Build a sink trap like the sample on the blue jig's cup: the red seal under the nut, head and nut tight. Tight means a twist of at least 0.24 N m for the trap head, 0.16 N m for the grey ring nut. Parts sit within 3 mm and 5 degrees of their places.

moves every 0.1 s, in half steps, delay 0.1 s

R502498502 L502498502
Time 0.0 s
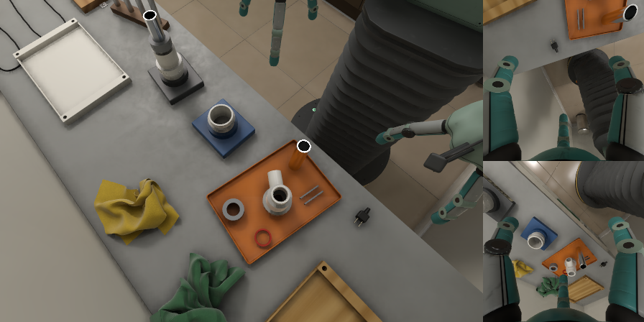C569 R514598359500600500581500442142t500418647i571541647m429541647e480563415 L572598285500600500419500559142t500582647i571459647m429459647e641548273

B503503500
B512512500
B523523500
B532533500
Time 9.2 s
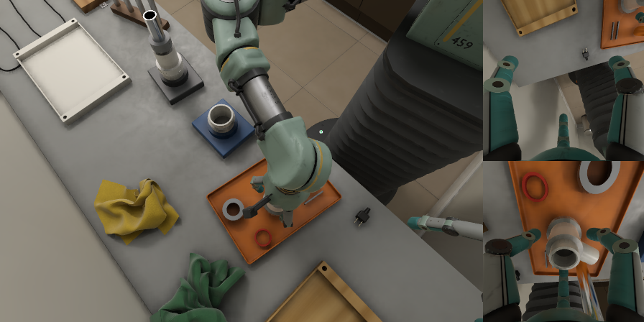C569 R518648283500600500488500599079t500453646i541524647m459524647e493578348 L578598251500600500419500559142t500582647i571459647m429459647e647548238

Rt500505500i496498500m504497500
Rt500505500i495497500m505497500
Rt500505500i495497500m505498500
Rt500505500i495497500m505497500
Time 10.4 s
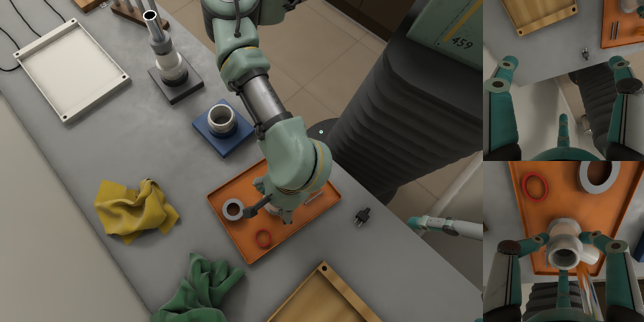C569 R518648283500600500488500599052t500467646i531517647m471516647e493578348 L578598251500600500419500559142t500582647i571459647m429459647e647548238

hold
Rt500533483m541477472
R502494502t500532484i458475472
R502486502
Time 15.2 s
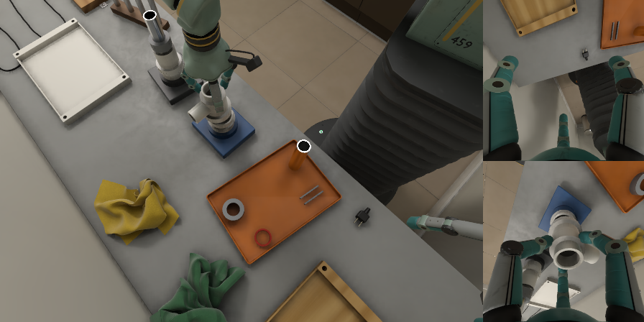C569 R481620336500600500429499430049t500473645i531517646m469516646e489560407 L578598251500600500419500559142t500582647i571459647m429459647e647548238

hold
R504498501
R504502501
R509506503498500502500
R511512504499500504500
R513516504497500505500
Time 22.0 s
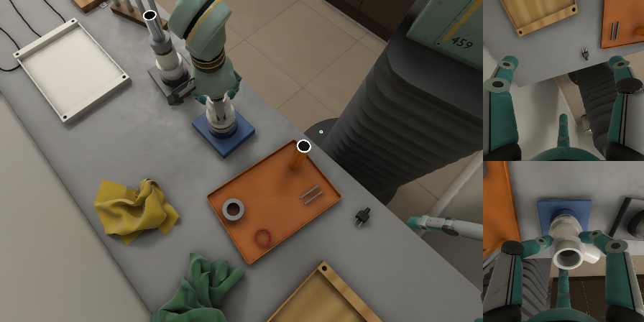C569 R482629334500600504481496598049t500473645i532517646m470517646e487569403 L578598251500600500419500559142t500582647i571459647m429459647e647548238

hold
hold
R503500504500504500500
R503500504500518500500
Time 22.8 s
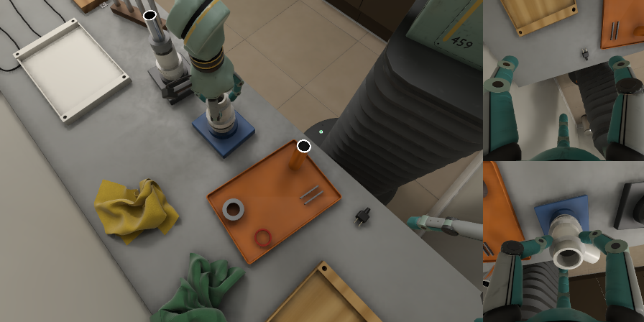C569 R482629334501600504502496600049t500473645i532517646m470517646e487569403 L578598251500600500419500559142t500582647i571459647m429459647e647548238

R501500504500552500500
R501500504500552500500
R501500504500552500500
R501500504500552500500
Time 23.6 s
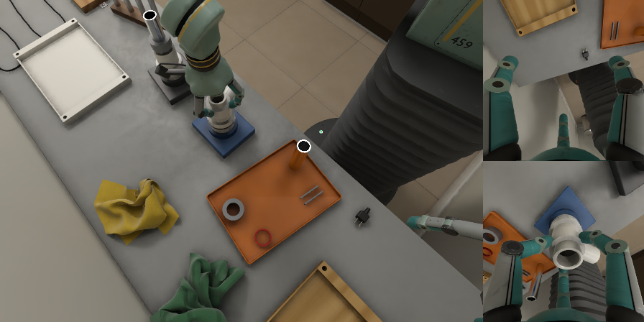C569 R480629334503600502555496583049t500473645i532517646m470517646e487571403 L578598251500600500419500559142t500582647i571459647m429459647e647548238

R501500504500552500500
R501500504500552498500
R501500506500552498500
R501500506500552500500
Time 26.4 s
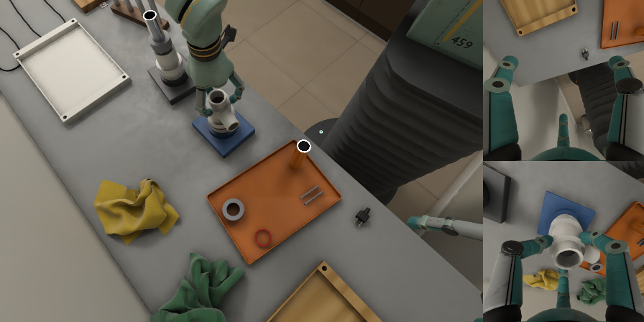C569 R480629337501600496552496415049t500473645i531517646m470517646e488578409 L578598251500600500419500559142t500582647i571459647m429459647e647548238

R507500503500552500500
R507500503498552500500
R507500503498552500500
R505500503500550500500
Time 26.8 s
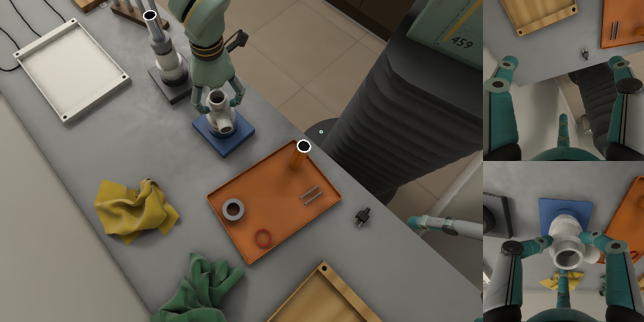C569 R481629338499600495526496403049t500473645i531517646m470517646e488578410 L578598251500600500419500559142t500582647i571459647m429459647e647548238

R507500503500550500500m548484468
R507498503500550500500
R507500503500550500500
R507500503500552500500
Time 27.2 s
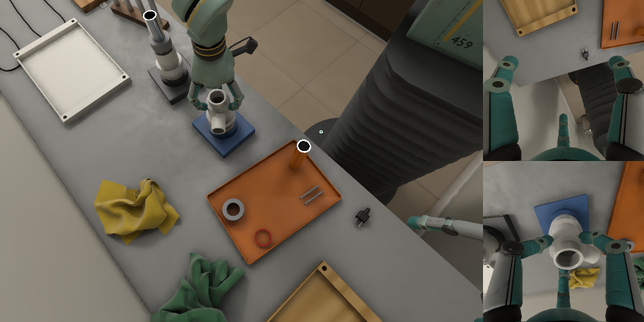C569 R482629338498600496498495400049t500473645i531518646m470517646e488579410 L578598251500600500419500559142t500582647i571459647m429459647e647548238

R506500501500548500500
R504500501500534500500
hold
hold
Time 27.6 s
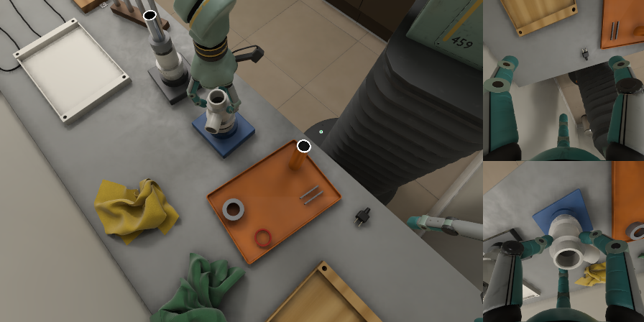C569 R482629338497600496474496404049t500473645i531518646m470517646e488580409 L578598251500600500419500559142t500582647i571459647m429459647e647548238

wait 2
R502498502t500510497i461484480m538487481
Rt500503499i488497497m512496497
Rt500499500i500501500m500501500
Rt500498500i501502500m499501500
Rt500497500i501502500m498502500
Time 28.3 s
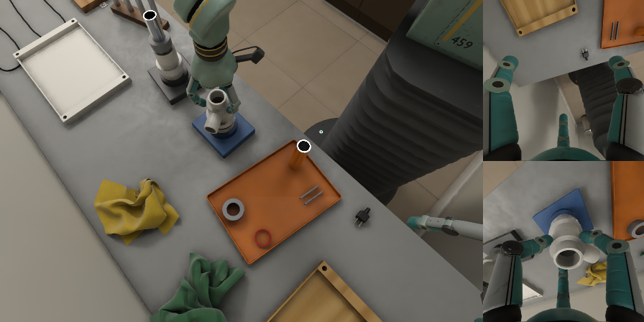C569 R482629338497600496472496404051t500472646i533517647m469517647e488580409 L578598251500600500419500559142t500582647i571459647m429459647e647548238

Rt500495500i502502500m497502500
Rt500487501i507505500m492505500
R504496499t500488501i507505500m494504500
Ri503502500m497502500
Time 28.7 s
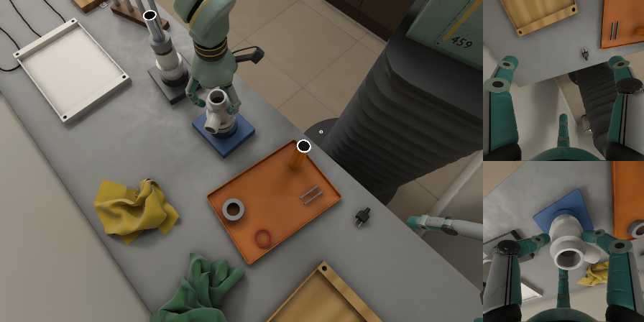C569 R482629338497600496472496404062t500465646i537521647m465520647e488580409 L578598251500600500419500559142t500582647i571459647m429459647e647548238

Rt500496500i499499500
Ri497499500
R502494500500496500500i498499500
R502492500500490500500
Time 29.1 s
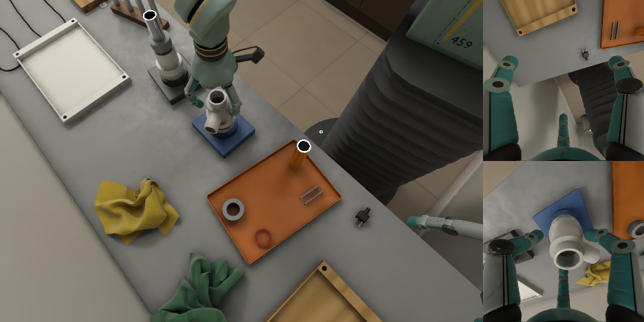C569 R482629338497600496472496404073t500456646i539522647m461522647e488580409 L578598251500600500419500559142t500582647i571459647m429459647e647548238

R502486498502482500500
R503482495504476497500
R503478493506472497500
R505478493506472497500
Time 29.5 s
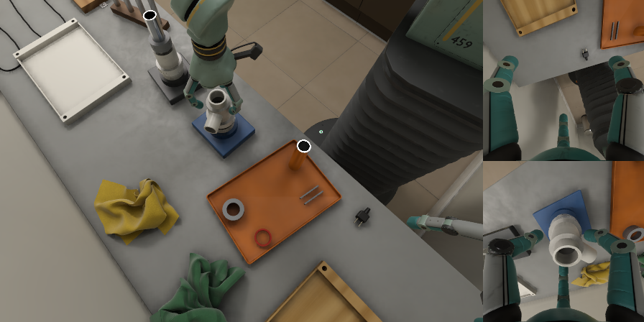C569 R482627337499600497482497402073t500456646i539522647m462522647e488579408 L578598251500600500419500559142t500582647i571459647m429459647e647548238

R503482495504476499500
R503486495502478500500
R502492498502472500500
R502494500500456500500
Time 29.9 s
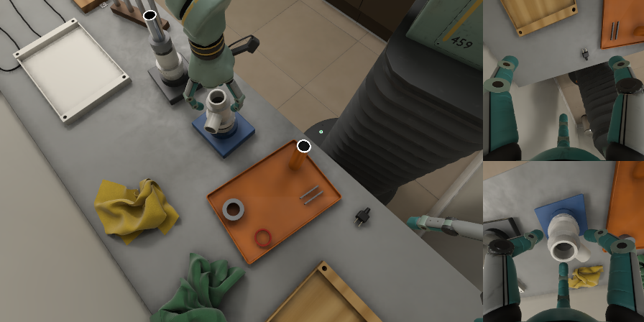C569 R482625336500600499495499400073t500456646i539522647m462522647e487578406 L578598251500600500419500559142t500582647i571459647m429459647e647548238

R502496502500424502500
R502496502500392502500
R502496502500372502500
R504496499500362500500
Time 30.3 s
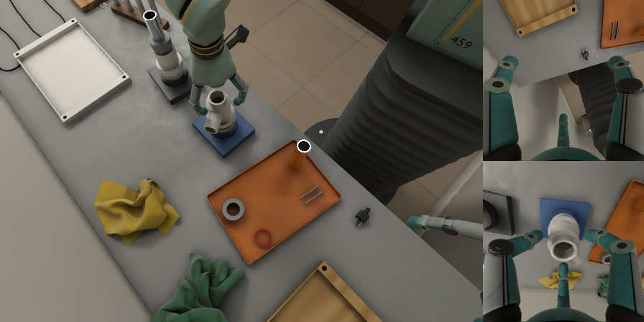C569 R482625336500600499531500405073t500456646i539522647m462522647e487577406 L578598251500600500419500559142t500582647i571459647m429459647e647548238

R504496499500360500500
R504496499500360500500
R502496500500360502500
R502496502500360502500
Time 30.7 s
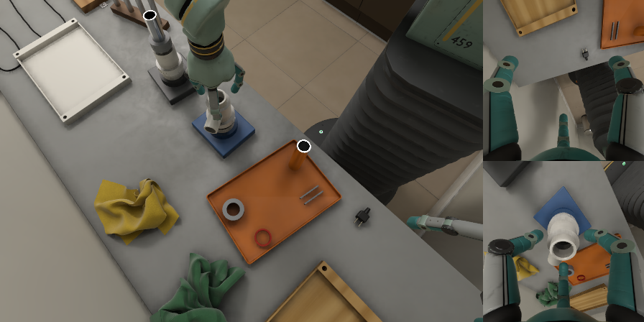C569 R481625336500600499593500463073t500456646i539522647m462522647e487575406 L578598251500600500419500559142t500582647i571459647m429459647e647548238

R502496502500360502500
R502496502500360500500
R504496501500360500500e501482496
R504498499500358500500
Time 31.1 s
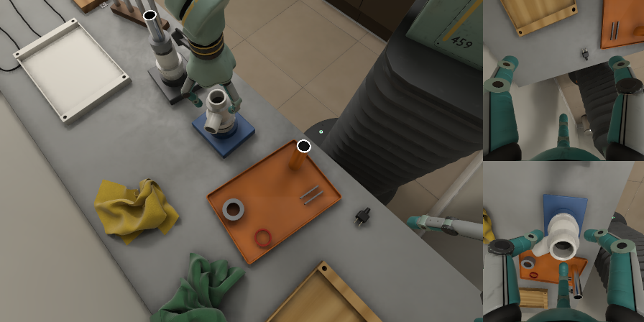C569 R481625336500600500592500540073t500456646i539522647m462522647e487573406 L578598251500600500419500559142t500582647i571459647m429459647e647548238

R502498500500358502500
R502496500500360502500
R502496502500360500500
R504496501500360500500
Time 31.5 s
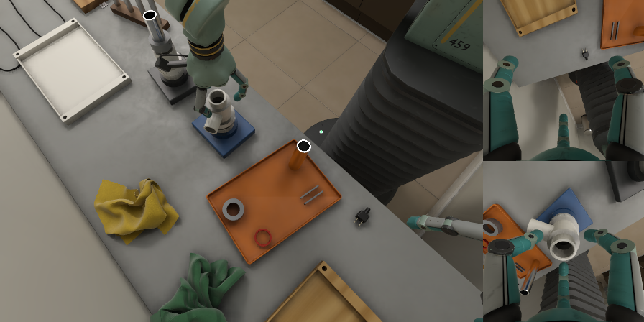C569 R481625335500600500535500594073t500456646i539522647m462522647e487571406 L578598251500600500419500559142t500582647i571459647m429459647e647549238

R504498501500360500500
R504498501500360502500
R504496501500358500500
R504496501500358500500
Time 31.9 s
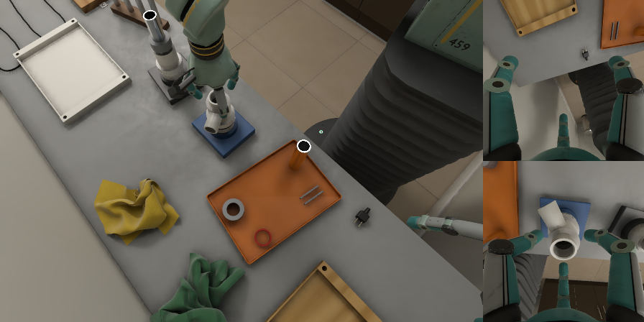C569 R482625335500600500458500591073t500456646i539522647m462522647e488569406 L578598251500600500419500559142t500582647i571459647m429459647e647549238

R502496500500358500500e499484496
R502498500500360500500
R502496502500360502500
R502498502500360500500
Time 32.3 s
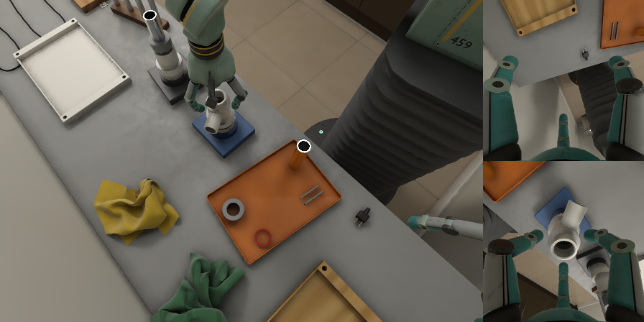C569 R482625335500600500406500534073t500456646i539522647m462522647e488567406 L578598251500600500419500559142t500582647i571459647m429459647e647548238

R504496501500360500500
R504496501500366500500
R502496502500390500500
R502496500500420500500
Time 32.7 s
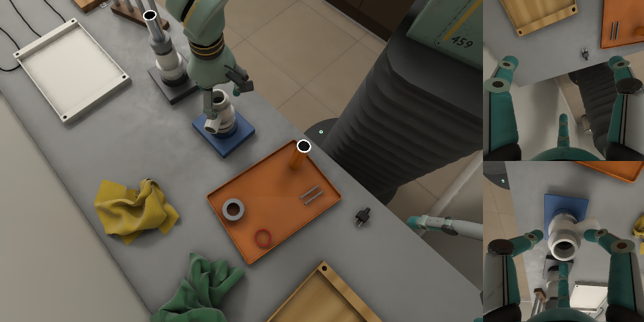C569 R482625336500600500409500458073t500456646i539522647m462522647e488566406 L578598251500600500419500559142t500582647i571459647m429459647e647548238

R502498500500454500500
hold
R504496501500492502500
R504496501
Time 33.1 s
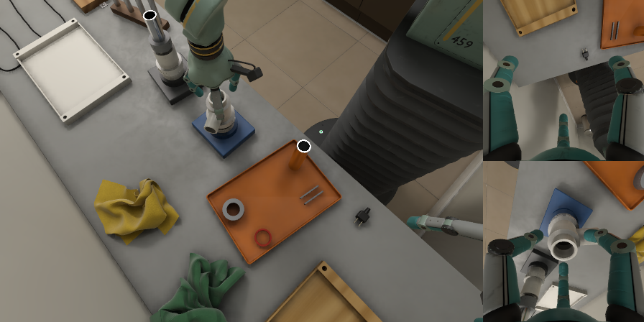C569 R482625336500600500424500435073t500456646i539522647m462522647e488565406 L578598251500600500419500559142t500582647i571459647m429459647e647548238

hold
R502496502500500500500
hold
Rt500505500i496497500m504497500
hold
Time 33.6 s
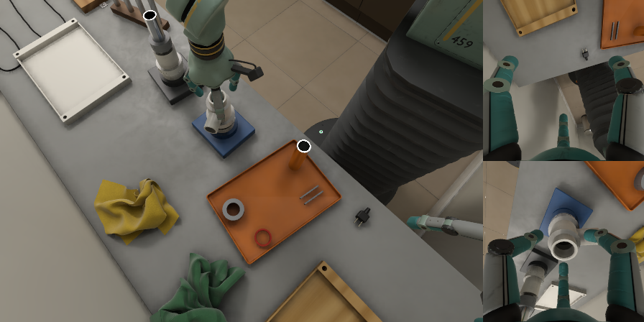C569 R482625336500600500424500435073t500456646i539522647m462522647e488565406 L578598251500600500419500559142t500582647i571459647m429459647e647548238

Rt500505500i495497500m505497500
Rt500505500i495498500m505497500
Rt500505500i495498500m505497500
Rt500505500i495497500m505497500
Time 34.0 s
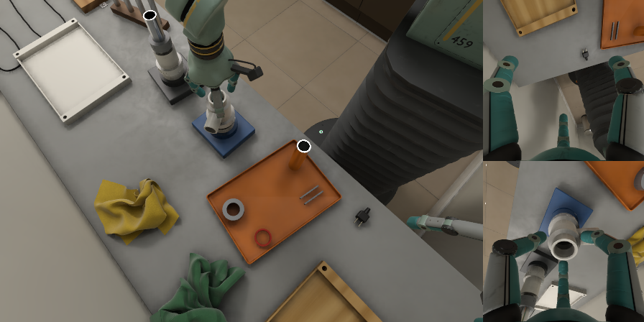C569 R482625336500600500424500435062t500461647i534519647m466519647e488565406 L578598251500600500419500559142t500582647i571459647m429459647e647548238

Rt500505500i495497500m505497500
Rt500505500i495497500m505497500
Rt500505500i495497500m505497500
Rt500505500i495497500m505497500
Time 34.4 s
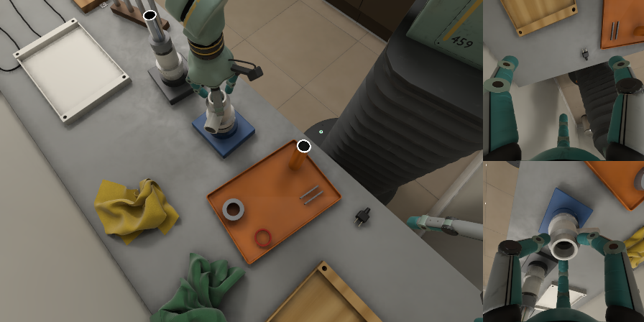C569 R482625336500600500424500435049t500468647i528516647m472516647e488565406 L578598251500600500419500559142t500582647i571459647m429459647e647548238

Rt500505500i495497500m505497500
Rt500505500i499500500m505497500
Rt500504498i494496497m506497497
Rt500511495i484491492m516491492
Rt500513494i480488490m519489490
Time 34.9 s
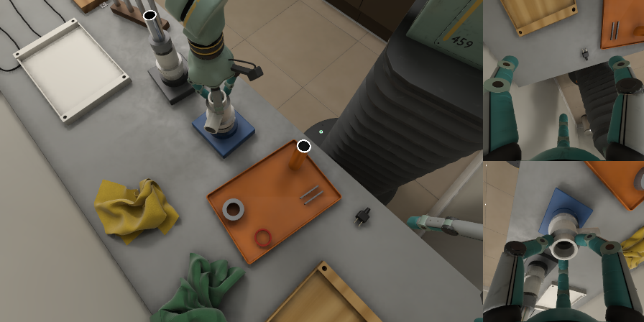C569 R482625336500600500424500435039t500474647i525514647m476513647e488565406 L578598251500600500419500559142t500582647i571459647m429459647e647548238

Ri481489492
Rm517490492
Ri482490492
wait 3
R506494499
hold
hold
Rt500514494i480488490m519489490
R504496499500516500500t500516493i478487488m522488488
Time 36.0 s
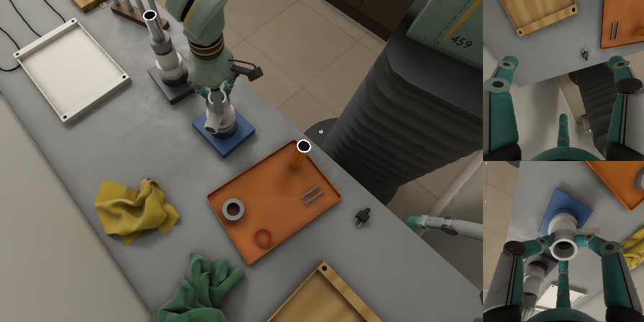C569 R482625336500600500424500435036t500474646i523514646m477513646e488565406 L578598251500600500419500559142t500582647i571459647m429459647e647548238

R504496501500542500500t500518492i475486487m524486487
R504498501500566500500i476486487
R504498501500580500500
R504500501500584500500
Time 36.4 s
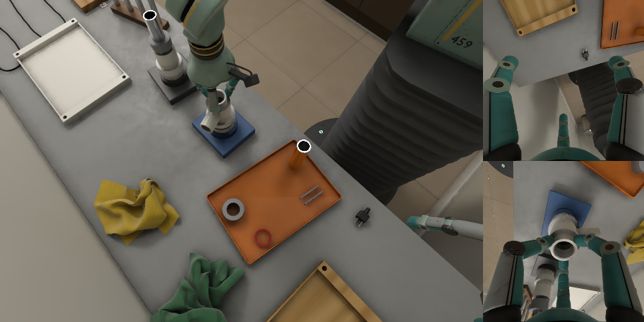C569 R482625336500600500411500454036t500475646i523513646m478513646e488566406 L578598251500600500419500559142t500582647i571459647m429459647e647548238

R504500499500586500500
R504500501500586500500
R504502501500584500500
R504500501500584500500
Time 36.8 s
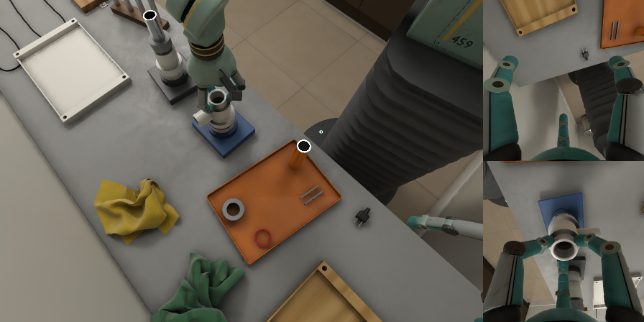C569 R482625336500600500400500501036t500475646i523513646m478513646e488567406 L578598251500600500419500559142t500582647i571459647m429459647e647548238

R504500501500584500500
R504500501500586500500
R504500501500586500500
R504498501500586500500
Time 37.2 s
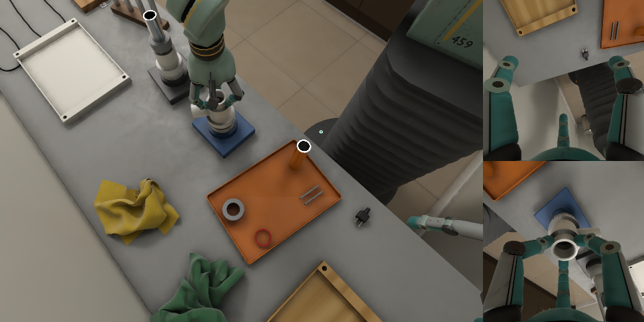C569 R482625335500600500409500541036t500475646i523513646m478513646e487568406 L578598251500600500419500559142t500582647i571459647m429459647e647548238

R502500502500584500500
R502500502500584500500
R502498502500584500500
R502498502500586500500
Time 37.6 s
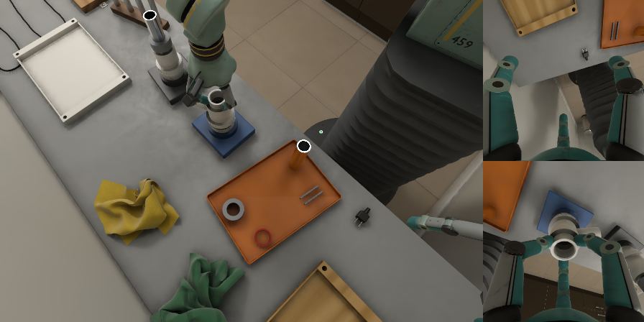C569 R482625335500600500443500582036t500475646i523513646m478513646e487570406 L578598251500600500419500559142t500582647i571459647m429459647e647548238

R502500502500586500500
R504500501500586500500
R504500501500584500500
R504498501500584500500
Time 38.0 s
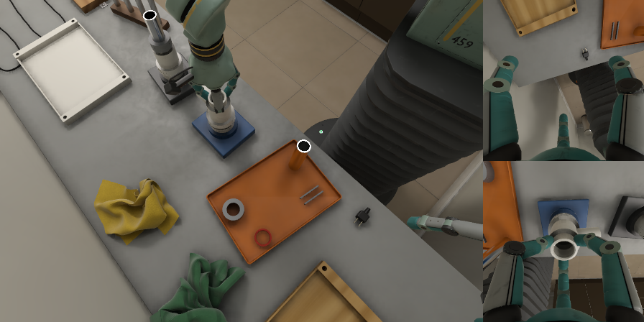C569 R482625335500600500487500599036t500474646i524513646m478512646e487571406 L578598251500600500419500559142t500582647i571459647m429459647e647548238

R502498502500586500500
R502498502500586500500
R502500502500586500500
R505500503500584500500
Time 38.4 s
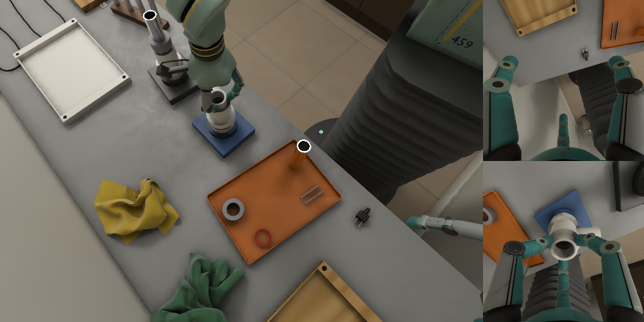C569 R482625335500600500535500594036t500474646i524513646m478512646e487572406 L578598251500600500419500559142t500582647i571459647m429459647e647548238

R505498503500584500500
R505498503500584500500
R505498503500586500500
R505500503500586500500
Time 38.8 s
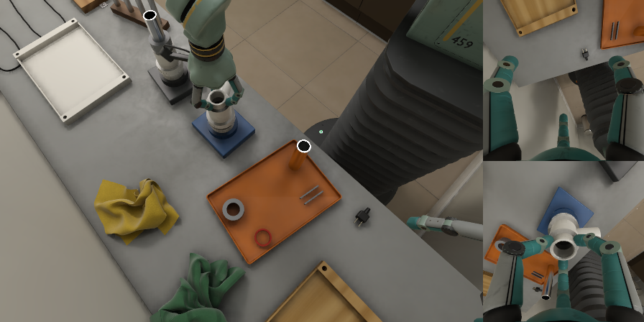C569 R481625335500600500574500567036t500474646i523513646m478512646e487574406 L578598251500600500419500559142t500582647i571459647m429459647e647548238

R505500503500586500500
R505498503500584500500
R505498503500584498500
R505498503500584498500
